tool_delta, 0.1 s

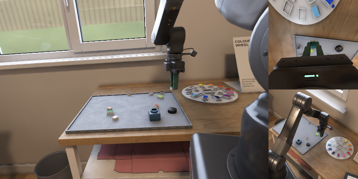R 174 239 714, 0 100 0, 18 0 -98, 18. Base. Camera 312, -2 32 95, 100 7 0

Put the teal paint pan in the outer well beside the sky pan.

R555483509500500512495 B500500500
